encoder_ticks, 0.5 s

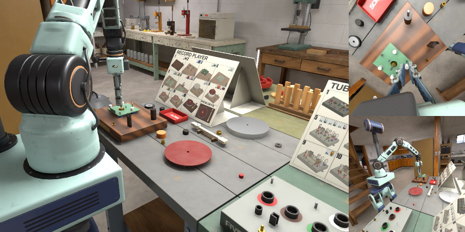R joints -44 46 15 83 -13 53 93, 367 465 118, 0 0 -100, -50 -87 0, 13. Torso joints 440. Base. Camera -65 -474 487, 56 73 -40, 79 -61 0
1544,2567,2218,2996,1895,2649,3106,13,440,0,0,2048

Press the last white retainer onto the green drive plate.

1543,2579,2216,2997,1894,2635,3106,0,440,0,0,2048
